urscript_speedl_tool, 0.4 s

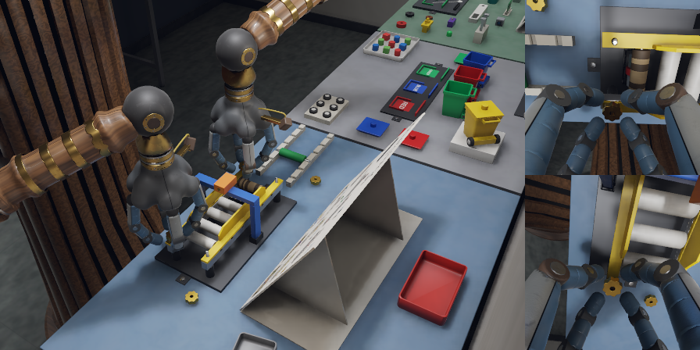R -198 745 735, 0 100 0, 38 0 -92, 36, tips 0 -28 179, 28 0 179, 0 28 179, -29 0 179. L -62 745 952, 0 100 1, 25 1 -97, 37, tips 0 28 179, 28 0 179, 0 -28 179, -28 0 179. Base. Camera 827, -2 63 77, 100 3 0

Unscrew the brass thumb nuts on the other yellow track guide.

speedl(in_tool([-0.001, 0.002, 0.001, 0.01, 0.00, 1.97]), a=5) # right
rq_move(222) # right
set_thumb([0.000, 0.016, 0.000]) # right
set_index([-0.014, 0.001, 0.000]) # right
set_middle([0.000, -0.014, -0.001]) # right
set_ring([0.013, 0.000, 0.000]) # right
speedl(in_tool([0.000, 0.001, 0.002, -0.01, 0.01, 1.96]), a=5) # left
rq_move(221) # left
set_thumb([0.000, -0.010, 0.001]) # left
set_index([-0.013, 0.000, 0.000]) # left
set_middle([-0.001, 0.017, -0.001]) # left
set_ring([0.015, -0.001, 0.000]) # left
set_base([0.000, 0.000, 0.000])
